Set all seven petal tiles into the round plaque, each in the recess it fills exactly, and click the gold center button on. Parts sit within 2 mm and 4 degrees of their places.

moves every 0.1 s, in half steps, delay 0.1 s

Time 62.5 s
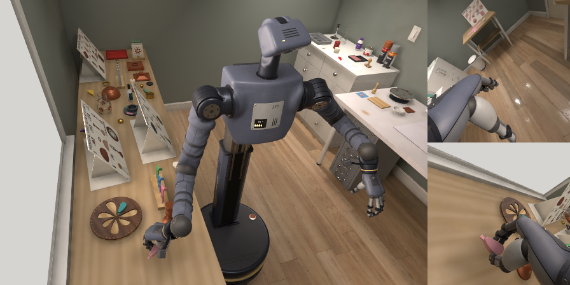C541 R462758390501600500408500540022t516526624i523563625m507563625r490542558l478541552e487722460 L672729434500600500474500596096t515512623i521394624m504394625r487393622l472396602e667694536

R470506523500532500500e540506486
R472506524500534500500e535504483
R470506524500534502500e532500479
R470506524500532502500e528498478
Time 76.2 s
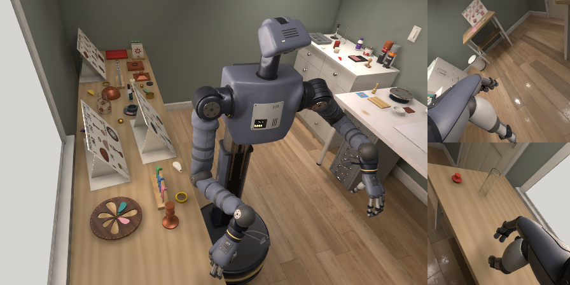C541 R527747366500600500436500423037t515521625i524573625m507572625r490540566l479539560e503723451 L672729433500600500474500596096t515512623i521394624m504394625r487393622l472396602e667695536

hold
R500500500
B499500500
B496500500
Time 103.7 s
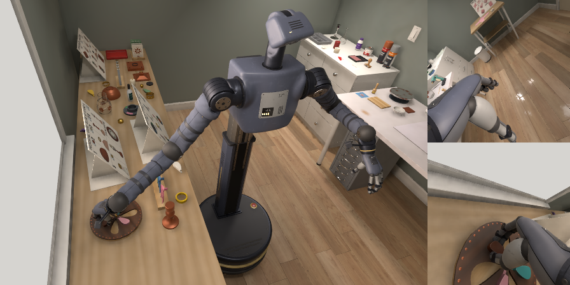C541 R403774426503600505409501542020t515529625i524564626m506563625r490542558l478541552e471712478 L685729464500600500466500594096t515512623i521394624m504394625r487393622l472396602e671694565

R503502504495500505500
R503500504495500505500
hold
Rt500508498
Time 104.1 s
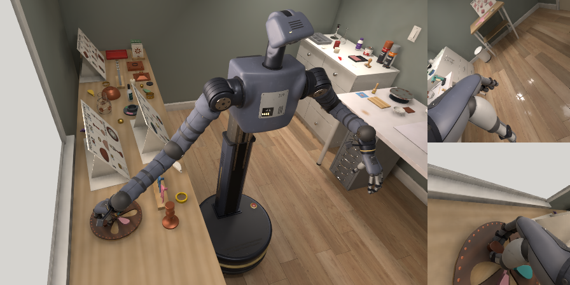C541 R403774426500600501409499542019t516529625i524564626m506563625r490542558l478541552e473713481 L685729464500600500466500594096t515512623i521394624m504394625r487393622l472396602e671694565

hold
hold
R500502500t500504499i500498499m500498499
Rt501500500i500500501m500499500
Rt500498500i500502500m500502500
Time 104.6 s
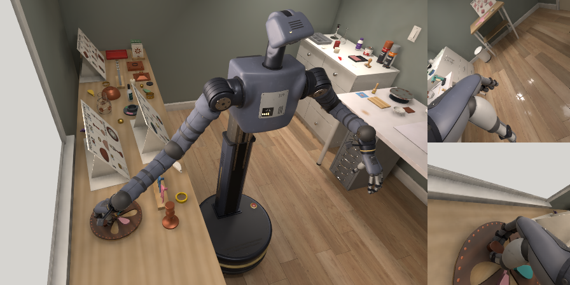C541 R403774426500600500409499542019t515529625i524564626m506563625r490542558l478541552e473713481 L685729464500600500466500594096t515512623i521394624m504394625r487393622l472396602e671694565

Rt500497500i500502500m500503500
Rt500496500i500504499m500504500
Rt500491500i500507500m500507500r500500502l500500502
Rt500491500r500500503
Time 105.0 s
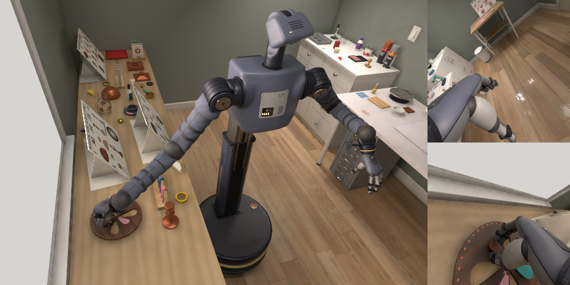C541 R403774426500600500409499542024t516527625i524567626m506567625r490542558l478541552e473713481 L685729464500600500466500594096t515512623i521394624m504394625r487393622l472396602e671694565

Rt499492500i500503500r500498506l501497503
Rl501498503
Rl501499503
Rt500502500r500500502l500500502
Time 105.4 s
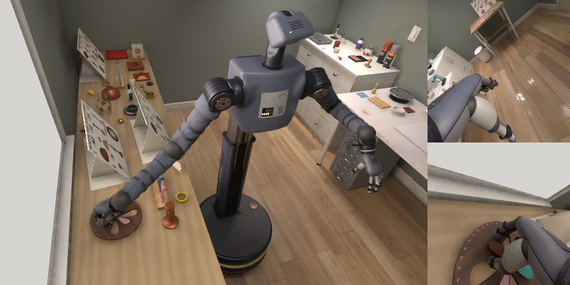C541 R403774426500600500409499542039t515518625i524572626m506572625r490541563l479539556e473713481 L685729464500600500466500594096t515512623i521394624m504394625r487393622l472396602e671694565

Rt500503500r500500502l500500502
Rl500500502
Rt500502500
hold
R500494500t500499499i499502499m500503500
R500486498i499503499
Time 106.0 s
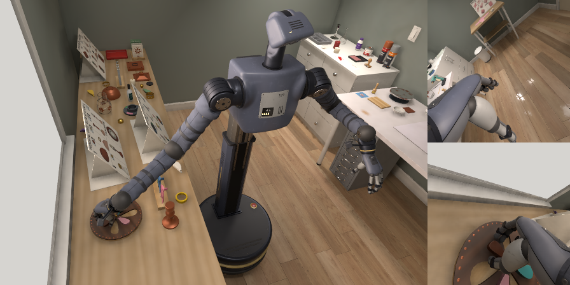C541 R403774426500600500409499542037t515520625i524573626m506572625r490540566l479539559e473713481 L685729464500600500466500594096t515512623i521394624m504394625r487393622l472396602e671694565

R501470496t500498500i500502500m500502500
R507450494
R525446485500496500500
R551464471500488500500
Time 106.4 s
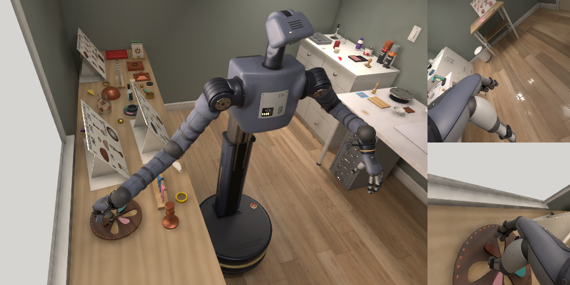C541 R404766425499600500409499542041t515518624i524575625m506575625r490540566l479539559e472713482 L685729464500600500466500594096t515512623i521394624m504394625r487393622l472396602e671694565

R569480459500480500500e516510507
R576486454502478498500
R578486453502480498500
R580488453500480498500
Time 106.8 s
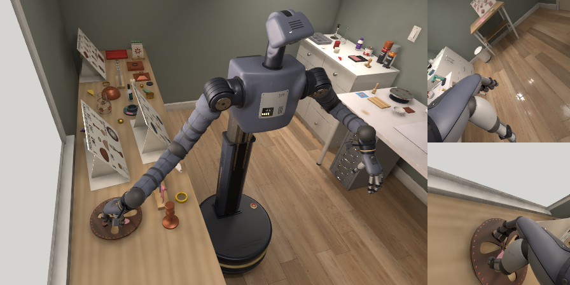C541 R420761416500600501404499529041t515518624i524575625m506575625r490540566l479539559e476715483 L685729464500600500466500594096t515512623i521394624m504394625r487393622l472396602e671694565

R578490453500480500500
R576492454500480500500
R578490453500480498500e516508487
R584490454500480498500
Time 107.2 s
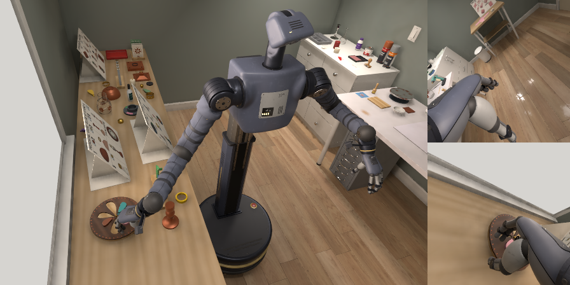C541 R435759407499600501401499516041t515518624i524575625m506575625r490540566l479539559e481718481 L685729464500600500466500594096t515512623i521394624m504394625r487393622l472396602e671694565

R585490456500480498500
R586492462500480498500
R587490466500478500500
R588490470500476500500
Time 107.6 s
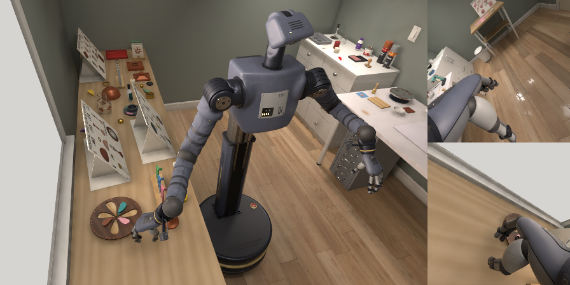C541 R456756397500600501400500498041t515518624i524575625m506575625r490540566l479539559e486720478 L685729464500600500466500594096t515512623i521394624m504394625r487393622l472396602e671695565

R587492474500474498500e516504497
R584494481500470498500
R585494485500470498500
R587492486500470500500
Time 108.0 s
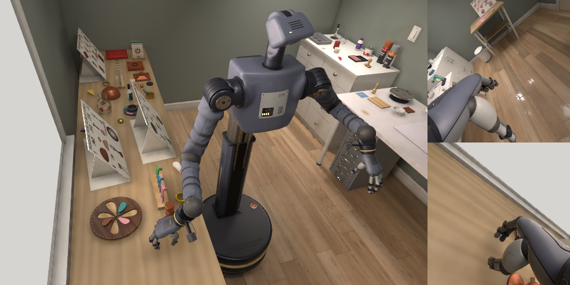C541 R475754392500600501403500477041t515518624i524575625m506575625r490540566l479539559e490721477 L685729464500600500466500594096t515512623i521394624m504394625r487393622l472396602e671694565

R591490485500472500500
R593490487500472498500e517504494
R594492489500472498500
R596490489500472500500
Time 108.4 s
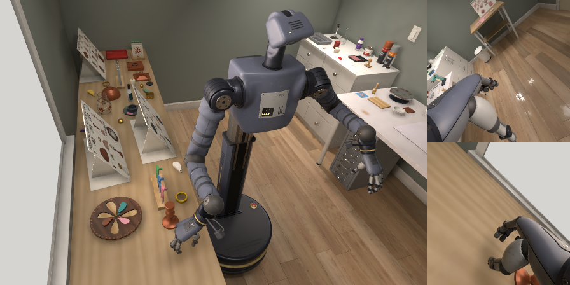C541 R495752389500600501410500457041t515518624i524575625m506575625r490540566l479539559e495722476 L685729464500600500466500594096t515512623i521394624m504394625r487393622l472396602e671695565

R598490488500472500500
R596490490500470498500
R594492489500470498500e521502483
R589492486500472498500
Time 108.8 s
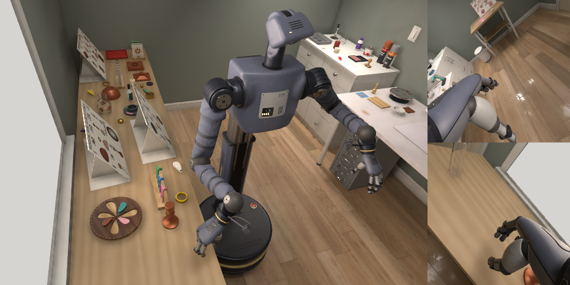C541 R517750387500600500422500438041t515518624i524575625m506575625r490540566l479539559e501723473 L685729464500600500466500594096t515512623i521394624m504394625r487393622l472396602e671695565

R585490485500474498500e516496470
R579490486500474500500e503492463
R567492490500478500500
R556492495500482498500
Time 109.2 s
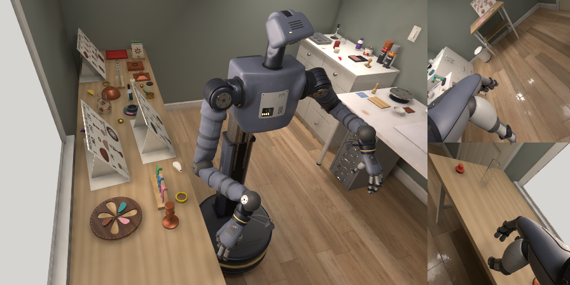C541 R535748384499600500436500423041t515518624i524575625m506575625r490540566l479539559e504722466 L685729464500600500466500594096t515512623i521394624m504394625r487393622l472396602e671695565

R544494497500486498500
R528496498500492500500
R514498499500496500500
hold
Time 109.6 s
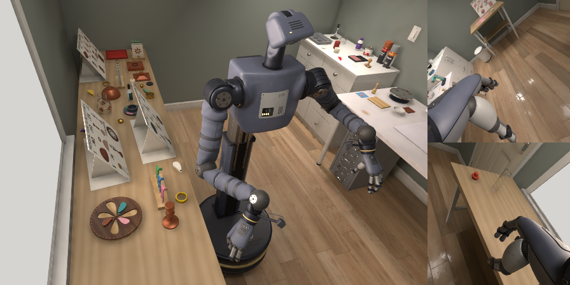C541 R543747383499600500442500418041t515518624i524575625m506575625r490540566l479539559e508722463 L685729464500600500466500594096t515512623i521394624m504394625r487393622l472396602e671695565

hold
hold
hold
B497500500
B492500500
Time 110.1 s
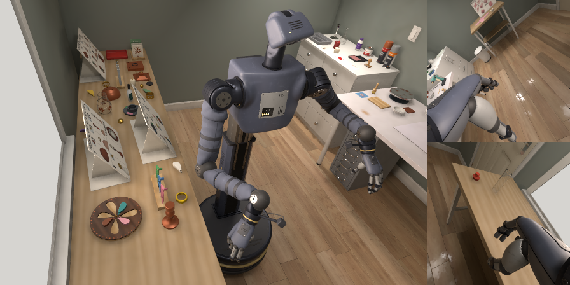C541 R544747383500600500443500418041t515518624i524575625m506575625r490540566l479539559e508722463 L685729464500600500466500594096t515512623i521394624m504394625r487393622l472396602e671695565

B488500500
B485500500
B481500499
B476500499
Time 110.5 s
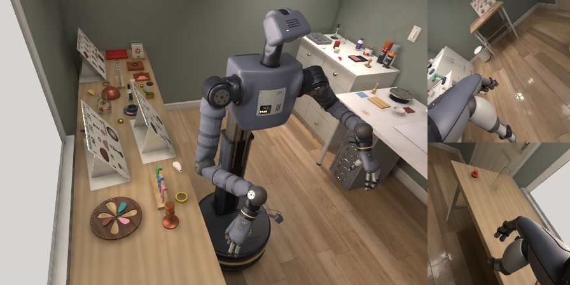C541 R542747388500600500443500418041t515518624i524575625m506575625r490540566l479539559e507722468 L683729469500600500466500594096t515512623i521394624m504394625r487393622l472396602e669695570

B472500499
B469500499
B466500499
B462500499
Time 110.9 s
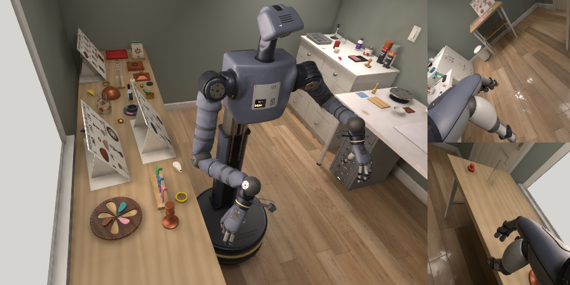C541 R538747398500600500443500418041t515518624i524575625m506575625r490540566l479539559e502722479 L679729479500600500466500594096t515512623i521394624m504394625r487393622l472396602e665695581

B459500499
B456500499
B452500499
B449500499
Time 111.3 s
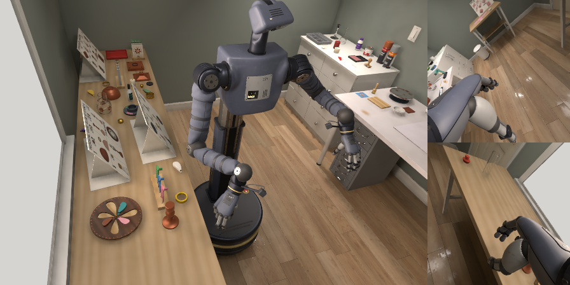C541 R530747418500600500442500418041t515518624i524575625m506575625r490540566l479539559e496722496 L672729498500600500466500594096t515512623i521394624m504394625r487393622l472396602e659695597

B446500499
B444500499
R500498500 B441500499
B439500499
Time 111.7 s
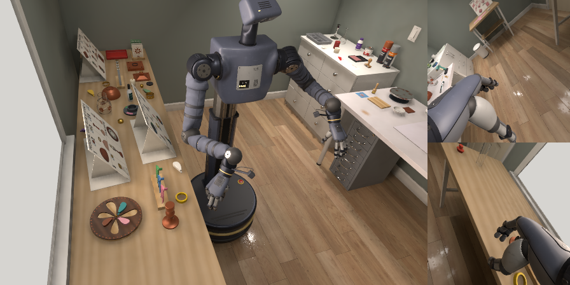C541 R523747438500600500442500418041t515518624i524575625m506575625r490540566l479539559e488722519 L665729517500600500467500594096t515512623i521394624m504394625r487393622l472396602e652695619

B437500498
B434500498
B432500498
B431500499
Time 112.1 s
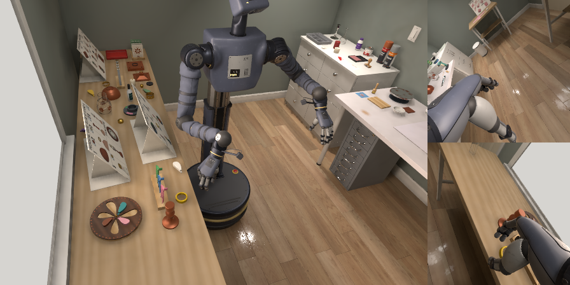C541 R512747468500600500442500419041t515518624i524575625m506575625r490540566l479539559e479722545 L654729546500600500467500594096t515512623i521394624m504394625r487393622l472396602e643695645

B430500498
B428500498
B427500498
B427500499
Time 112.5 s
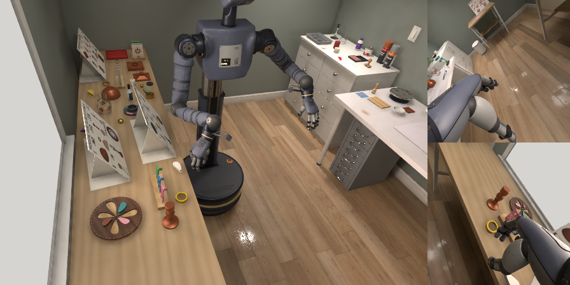C541 R501747497500600500441500419041t515518624i524575625m506575625r490540566l479539559e468722575 L643729576500600500467500595096t515512623i521394624m504394625r487393622l472396602e632695674

B426500498
B425500498
B425500498
B425500498
